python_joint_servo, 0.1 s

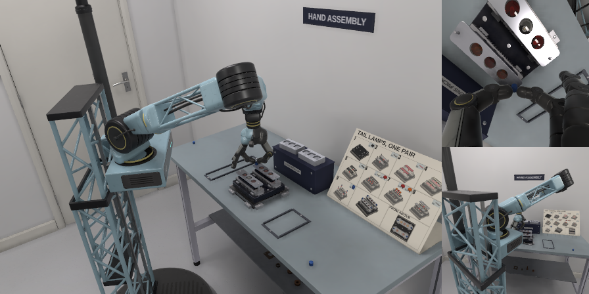R joints 35 65 72 128 -80 61 -77, 530 179 100, 0 0 -100, -96 29 0, 6, tips 0 -17 158, 30 96 176, 0 12 160, -30 107 171. Torso joints 603. Base. Camera 405 -1268 936, -1 89 -46, 99 -4 -10
arm.servo_j([0.603, 1.135, 1.257, 2.231, -1.391, 1.070, -1.336])
arm.gripper.move(0.006)
arm.move_thumb(0.000, -0.017, 0.158)
arm.move_index(0.030, 0.096, 0.176)
arm.move_middle(0.000, 0.012, 0.160)
arm.move_ring(-0.030, 0.107, 0.171)
torso.move(0.603)
base.move(0.000, 0.000, 0.000)

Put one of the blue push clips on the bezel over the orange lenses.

arm.servo_j([0.604, 1.132, 1.260, 2.231, -1.386, 1.071, -1.338])
arm.gripper.move(0.000)
arm.move_thumb(0.000, -0.013, 0.156)
arm.move_index(0.030, 0.101, 0.173)
arm.move_middle(0.000, 0.007, 0.157)
arm.move_ring(-0.030, 0.111, 0.168)
